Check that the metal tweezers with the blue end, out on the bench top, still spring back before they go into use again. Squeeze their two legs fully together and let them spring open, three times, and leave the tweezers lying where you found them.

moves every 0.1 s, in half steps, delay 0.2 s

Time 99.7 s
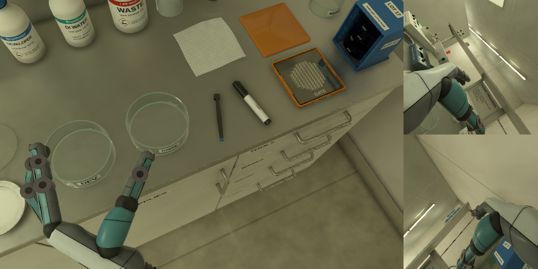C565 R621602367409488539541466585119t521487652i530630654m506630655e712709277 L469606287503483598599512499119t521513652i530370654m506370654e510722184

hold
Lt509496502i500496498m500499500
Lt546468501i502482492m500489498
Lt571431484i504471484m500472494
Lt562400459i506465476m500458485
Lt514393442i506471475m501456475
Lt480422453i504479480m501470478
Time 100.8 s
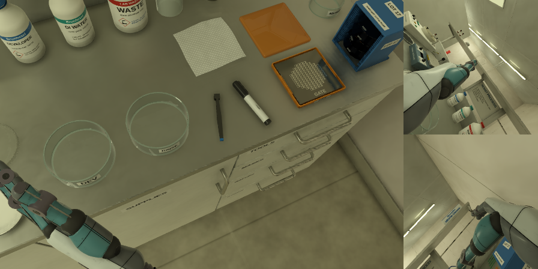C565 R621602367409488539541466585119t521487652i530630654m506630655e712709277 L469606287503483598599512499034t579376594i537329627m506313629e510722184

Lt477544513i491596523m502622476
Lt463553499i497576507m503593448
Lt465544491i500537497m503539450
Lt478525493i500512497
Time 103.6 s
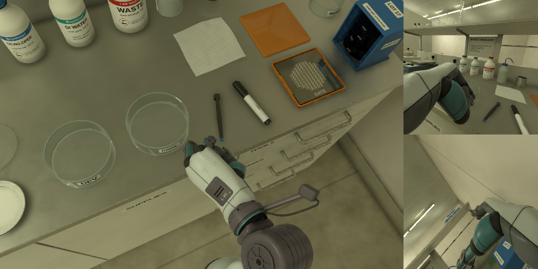C565 R621602367409488540541466585119t521487652i530630654m506630655e712709277 L514650312500568573587536466000t530446600i526440654m508446593e495708197

L500500500500500500500
hold
hold
L504504513
L510506533
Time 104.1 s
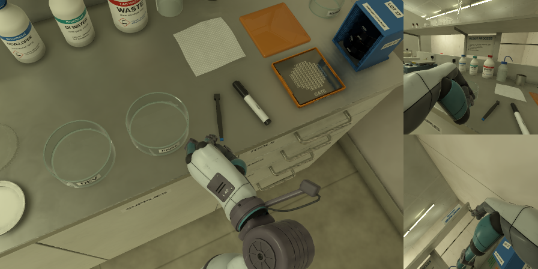C565 R621602367409488539541466585119t521487652i530630654m506630655e712709277 L514650313500569573587536466000t530446600i526440654m508446593e495708198

L515514558
L519522579e525500551
L522530585e526502547
L519536577e527506536
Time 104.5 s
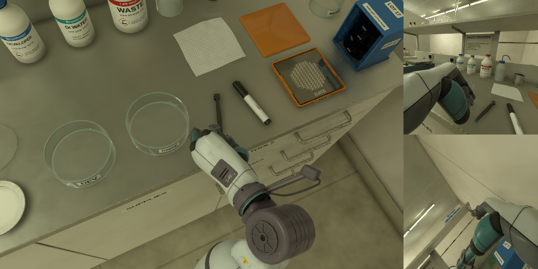C565 R621602367409488539541466585119t521487652i530630654m506630655e712709277 L517653324500569572587536465000t530446600i526440654m508446593e499708205

L515536558e524510519
L510536538e518512504
L505530520e511510494
L501522510
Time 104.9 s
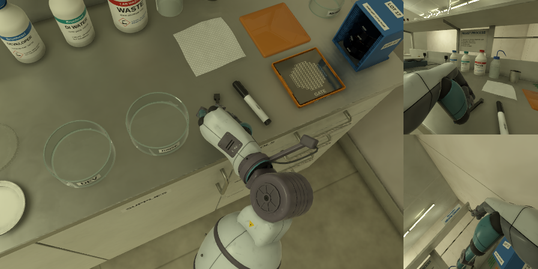C565 R621602367409488539541466585119t521487652i530630654m506630655e712709277 L520660337500569572587536465000t530446600i526440654m508446593e503710211

L500510503
L501504501
hold
hold
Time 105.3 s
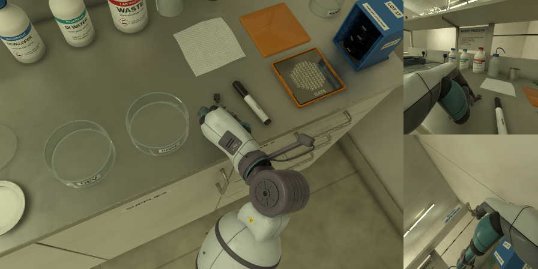C565 R621602367409488539541466585119t521487652i530630654m506630655e712709277 L521663338500569573587536466000t530446600i526440654m508446593e504711210

L500502500
L500508500
L500514500
L500520500
L500522500
